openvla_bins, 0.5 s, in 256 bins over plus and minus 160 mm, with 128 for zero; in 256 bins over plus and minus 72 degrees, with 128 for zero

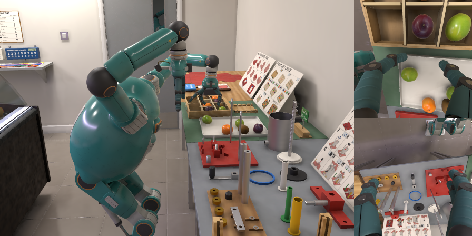R 8 -61 1144, 2 94 33, 5 -33 94, 126, tips 0 -75 146, 12 74 147, -12 74 147. L 176 -85 1835, -6 94 33, 100 6 3, 102, tips 0 59 145, 12 -18 146, -12 -103 128. Base. Camera 629, -2 -94 -33

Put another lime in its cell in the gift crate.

128 128 128 128 128 128 255 128 128 128 128 128 128 128 128 128 120 143 86 127 71 110 207 128 128 128 128 128 128 128 128 128 128 128 128
